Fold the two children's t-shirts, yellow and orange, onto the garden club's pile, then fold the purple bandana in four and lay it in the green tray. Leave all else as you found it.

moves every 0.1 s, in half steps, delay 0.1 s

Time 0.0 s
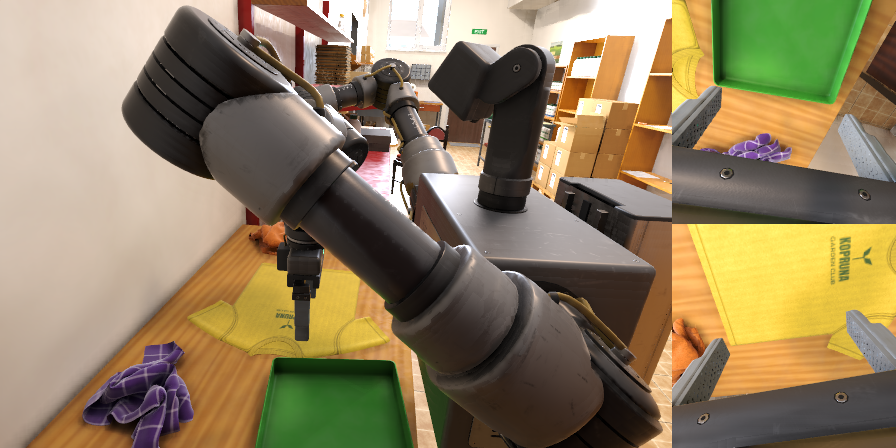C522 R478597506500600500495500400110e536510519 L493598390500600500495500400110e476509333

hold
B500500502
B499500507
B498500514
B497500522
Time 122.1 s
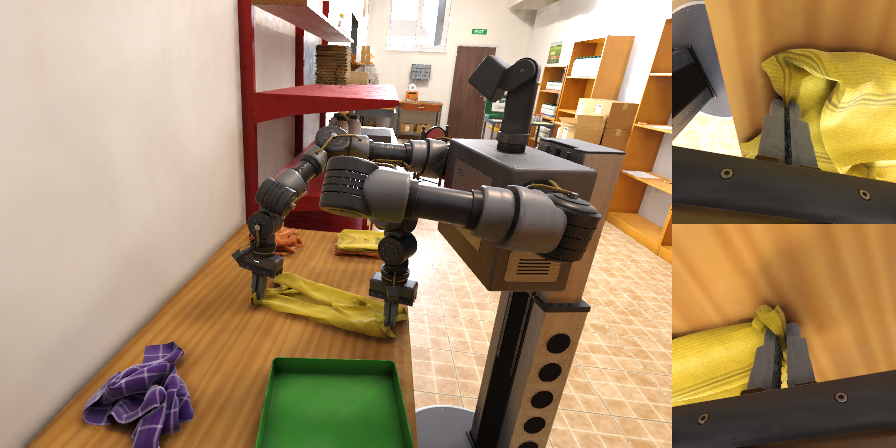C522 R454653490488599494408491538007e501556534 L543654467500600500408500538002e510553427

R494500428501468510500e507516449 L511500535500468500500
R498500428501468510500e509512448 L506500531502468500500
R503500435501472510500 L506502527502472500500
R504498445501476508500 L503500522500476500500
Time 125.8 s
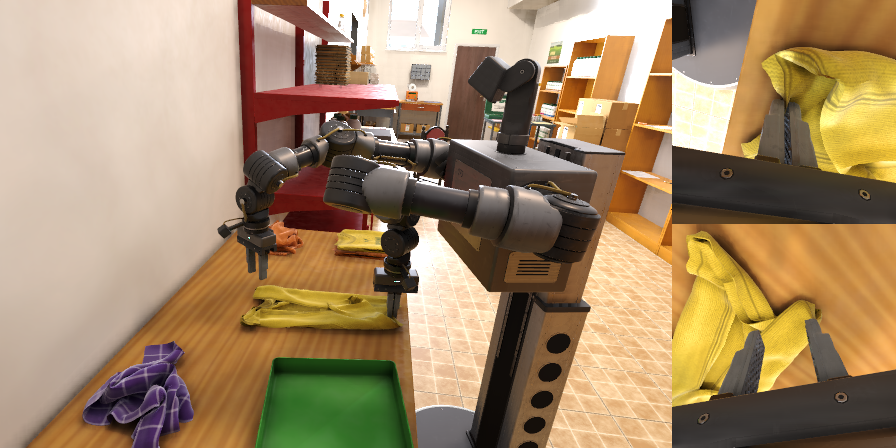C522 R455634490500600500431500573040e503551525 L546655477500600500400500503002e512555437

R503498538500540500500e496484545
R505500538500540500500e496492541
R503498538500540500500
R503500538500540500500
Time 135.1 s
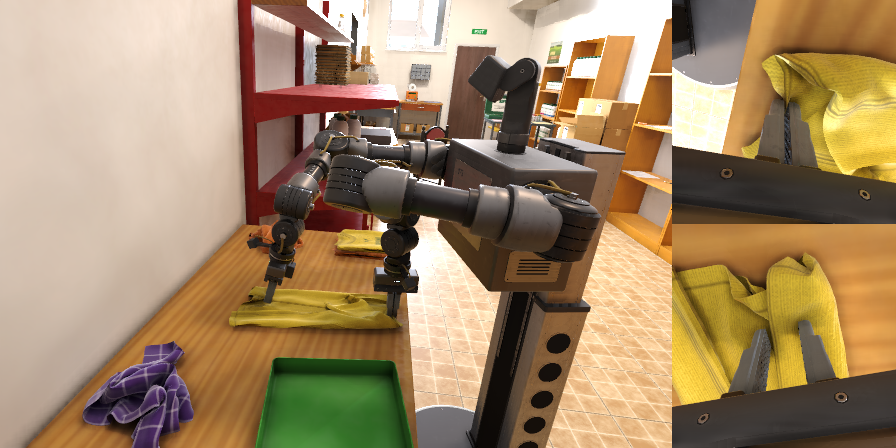C522 R460654493474596504505497600028e501559539 L546655477500600500400500503002e512554437

R449500507501500510500e501506492
R449498507501500510500e501506492
R449496509501500510500e501506490
R449500509501500510500e501508492
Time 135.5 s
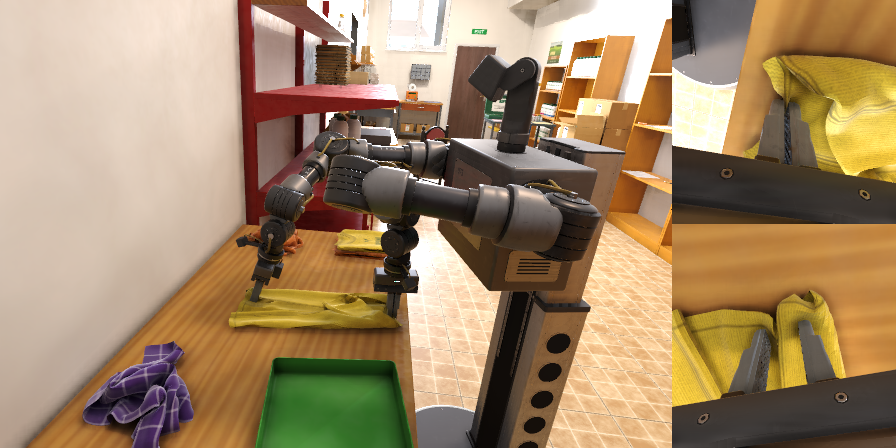C522 R450654495468595505505496600028e501560537 L546655477500600500400500503002e512554437

R449502511501498510500e501512490
R451500509502500512500e501510492
R463504507501500510500e501508494
R473498506
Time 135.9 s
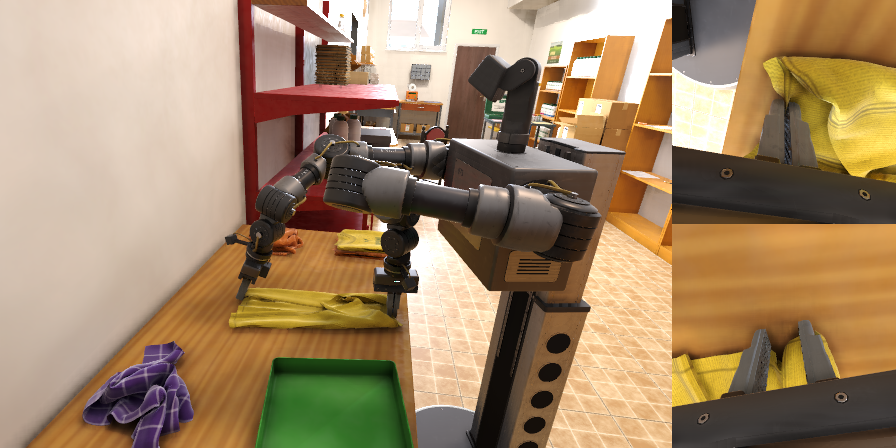C522 R440654497462592506505495600028e501562535 L546655477500600500400500503002e512555437

R485486506501500504500
R493468507
R500450516498500500500
R504436528497504496500
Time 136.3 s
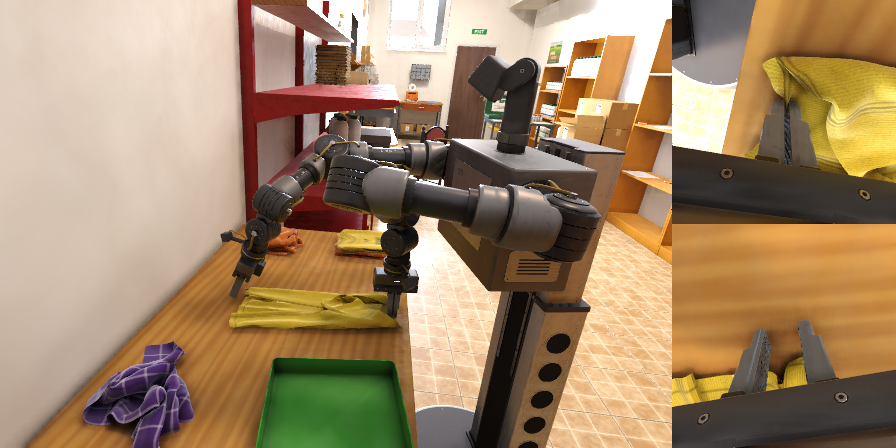C522 R437652498459591506505495600028e501561535 L546655477500600500400500503002e512554437

R520434540494510489500
R535442548491518481512
R545456550488524475500
R547472546488526475500
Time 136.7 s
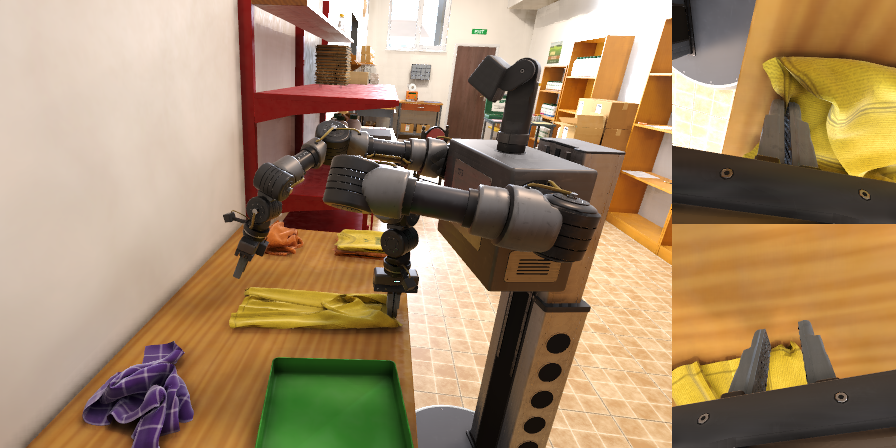C522 R440639505465594505511498599028e501552543 L546655477500600500400500503002e512554437

R544484538491524477500
R539494533493520479500
R530498524494514483500
R520498515496510488500
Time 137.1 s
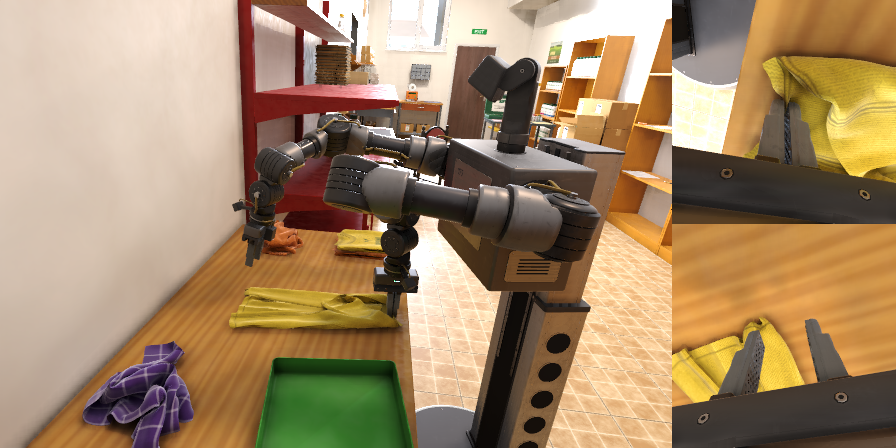C522 R448635513480598503527502596040e502549552 L546655477500600500400500502002e512554437

R511500509
R504500501500502498500
R500500500
hold
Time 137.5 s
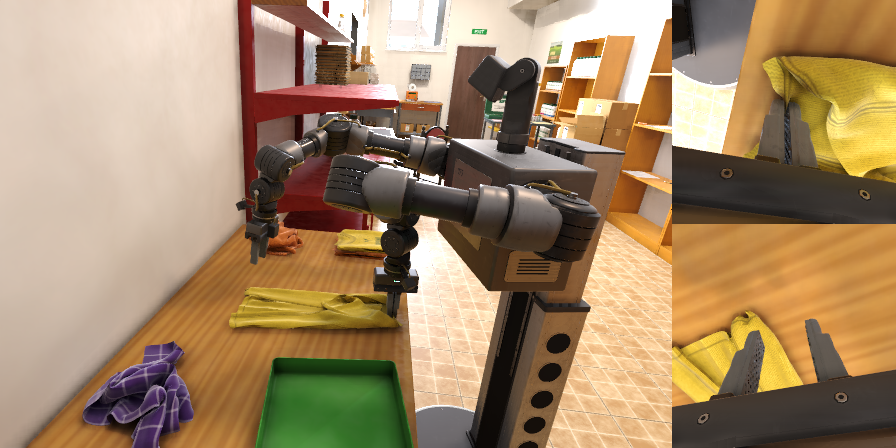C522 R451635515485599502531502595040e502549554 L546655477500600500400500503002e512554437

hold
L500500500500500500520
hold
hold
hold
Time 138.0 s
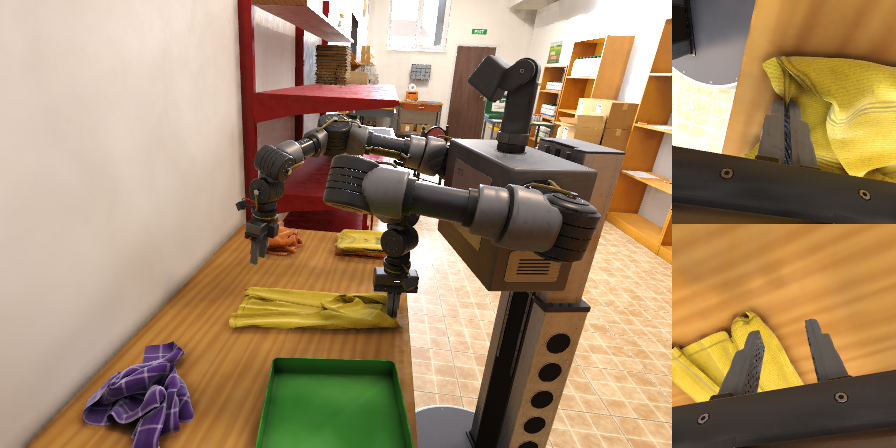C522 R451635515486599502531503595040e502549554 L546655477500600500400500503005e512554437

hold
hold
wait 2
R500500500500504500500 L500492500
R500500500500508498500 L500480498
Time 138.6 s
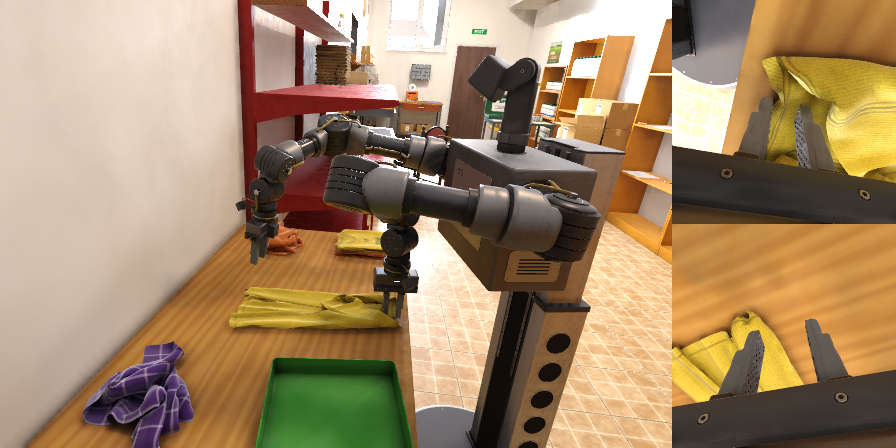C522 R451635515486599502531503595040e502549554 L546655477500600500400500502022e512554437

R500500498498516498500 L500462498e506460497
R500498498496524499500 L502446500
R502498498495532497500 L494440497
R501498496494538497500e499500492 L480444487502500500500
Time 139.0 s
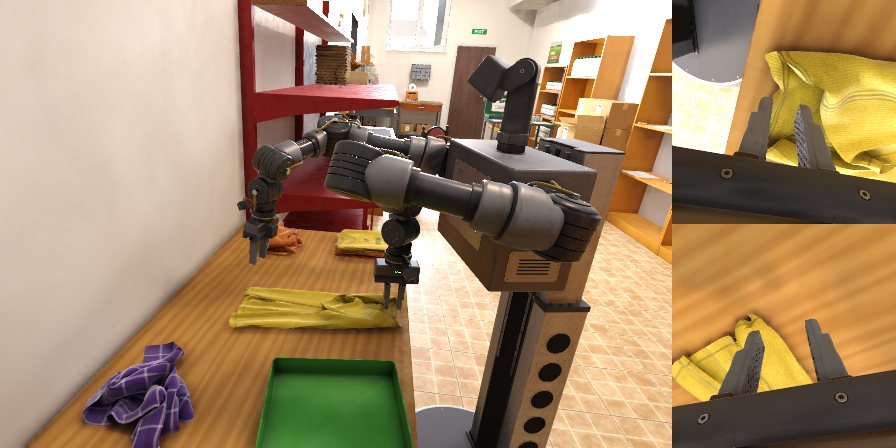C522 R451635514487599502543504590040e502550553 L545646477500600500400500503022e513548436

R501500492494538497506 L456450472506500499507
R499502490492534497500 L434458459510500499500
R498504488491530495500 L418466451512500498513
R499502490493528495500 L412472450512500498500
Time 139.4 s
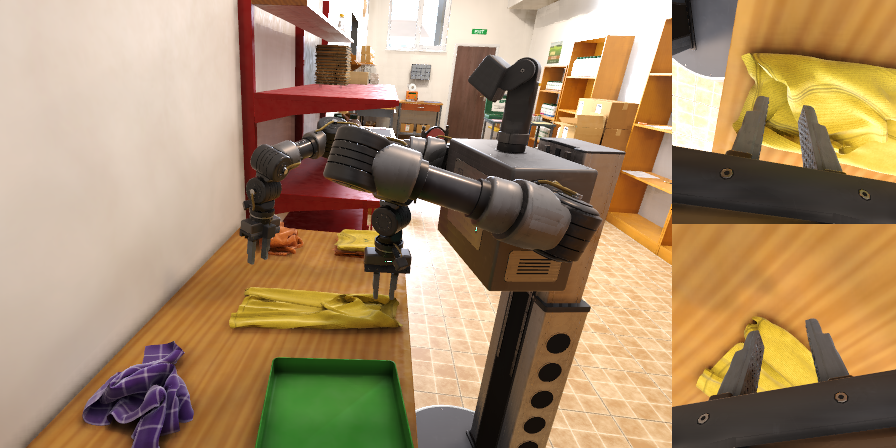C522 R451635513490599500564507577046e502550552 L536637471500600505400500503035e512539423

R499502490494526497500e499500494 L409478454512502498507e511492389
R501502492494524497500e502492498 L407482458510502499500
R501502492494524497500e502494498 L406486465510502499500
R499502490491526495500 L401490471510500499500
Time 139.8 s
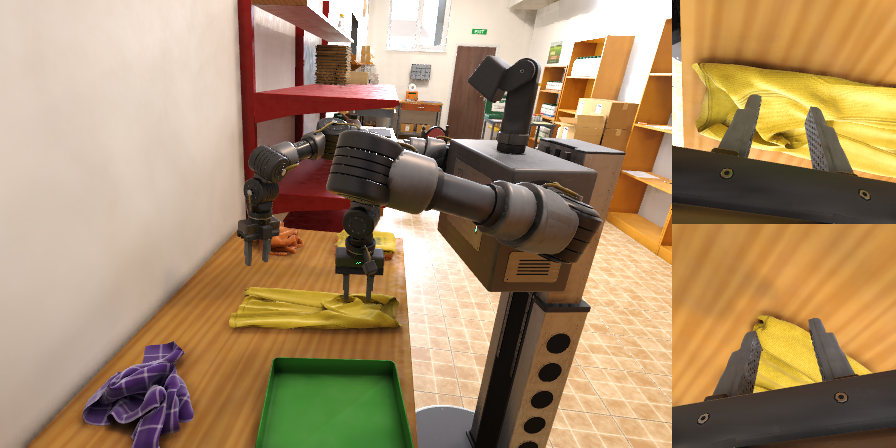C522 R451636511492600497576508564046e502551551 L518633463502599512400502504042e514538400

R498506488491530495500 L396496480510500499500
R496506488493532495500 L394498493508500501500
R498508488493534495500 L394502505508502501500
R499508490493534495500 L394506509508502501500
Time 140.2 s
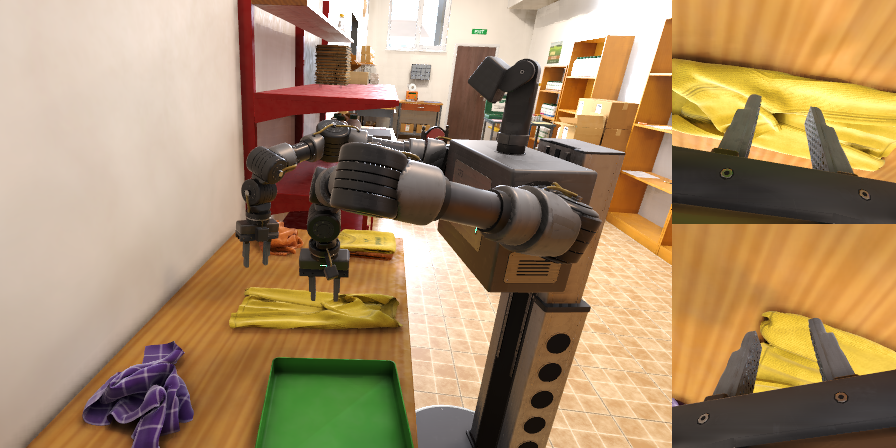C522 R450637509494600493588508547046e501553550 L498632459503598519400502504042e515540392

R499510490493534495500 L394512509506502501500e487518536
R496510488495532495500 L392516507506500501500e486516546
R498512486495532495500 L390520509506500501500
R498514486495530495500 L392524511506500501500
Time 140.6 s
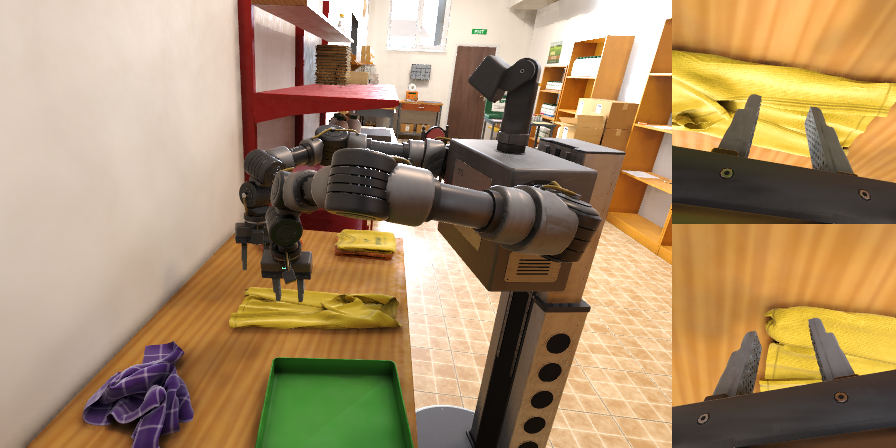C522 R450639507496599490597506525046e501556549 L477634461504597523400503506042e512544398

R496514486495530495500 L395528513504502501500
R496516486495530495500 L401532512504502499500
R496516488495528497500 L409532513
R497516490497522496500 L421530511502500502500
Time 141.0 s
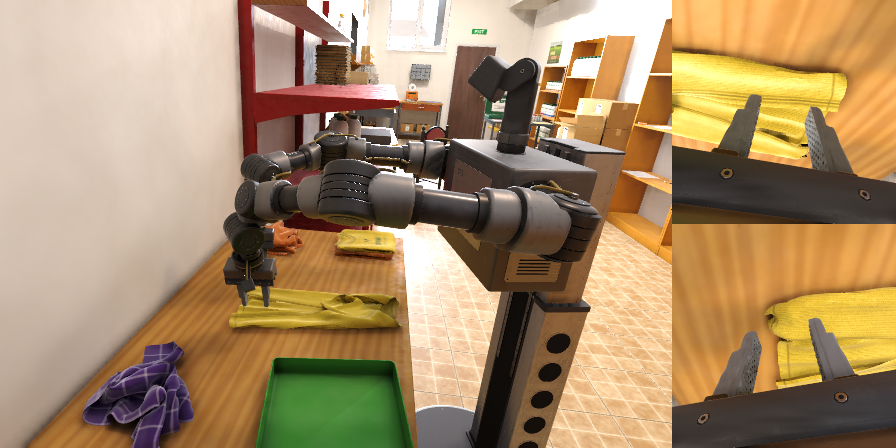C522 R449642504497599488600503505046e501559546 L457640462505596527400503507042e509552414

R499512492497518496500 L435524513e508570602
R499506494498512498500 L453518511e510564573
R501502496498508500500 L473510508e510548545
R502500498500504500500 L489506506500500502500e505526520
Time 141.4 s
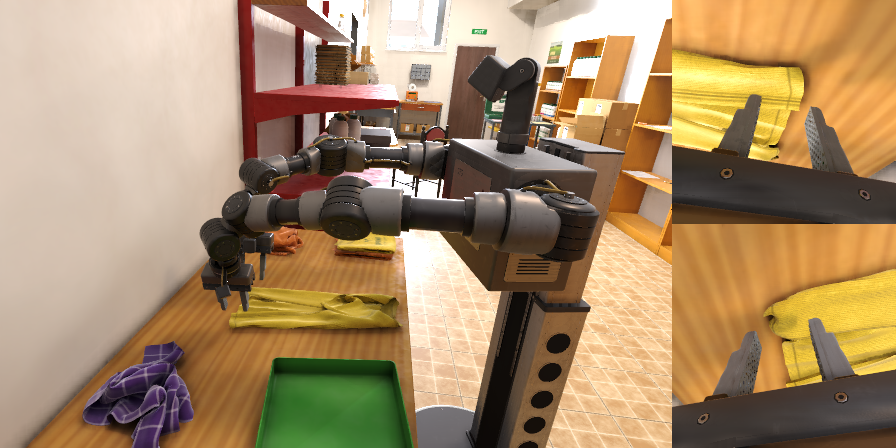C522 R448644503498599486600502493046e500562544 L445644464505596527400503507042e511565434

hold
hold
hold
R500508502500500500504 L504508497
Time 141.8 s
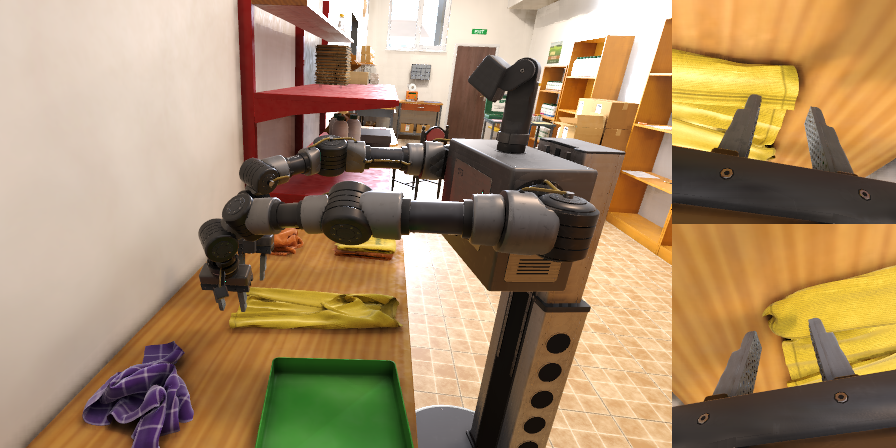C522 R449644502497599487600501492046e500562544 L444644464504596528400502507042e511569436

R499518504 L507518493
R499530506 L511528490
R499534506 L510532488
R499530504 L507530491
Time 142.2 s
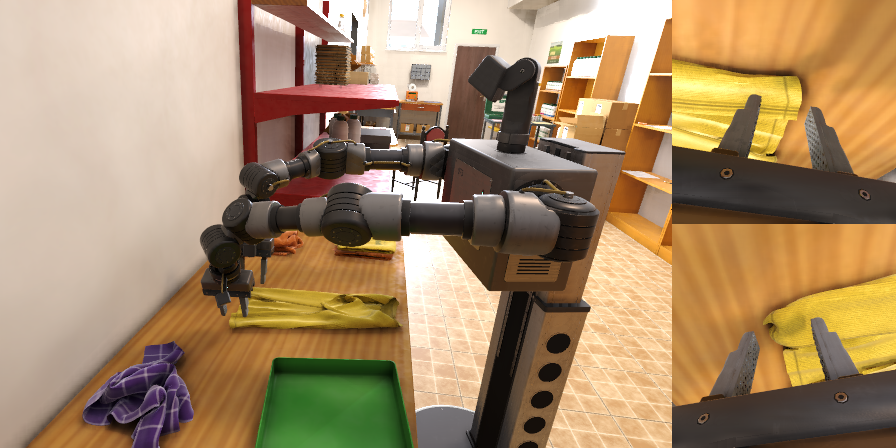C522 R449648503498599487600501492050e500564544 L445648463504596528400502507042e511569434

R498524502 L503522495
R500520498 L502518500
R502518498 L500516500
R502516498 L500516500
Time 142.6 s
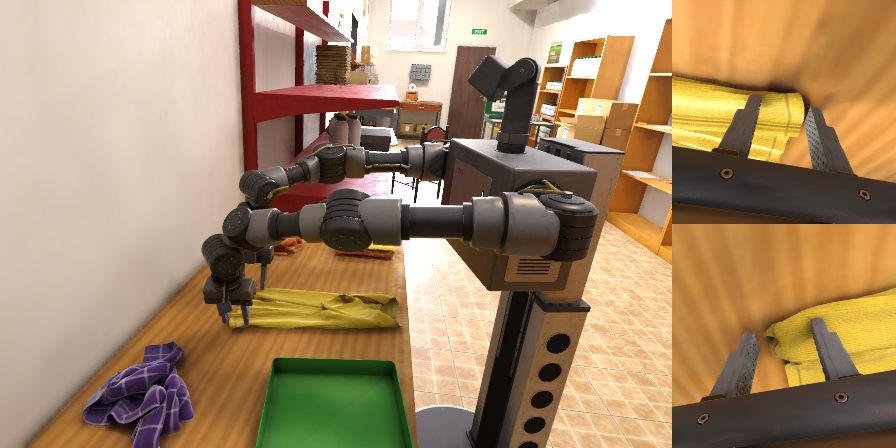C522 R448653504498599487600501492050e500568543 L446653462504596527400502507042e511572433

R500514498 L500514500
R500514500 L500512502
R500512500 L498510502
hold
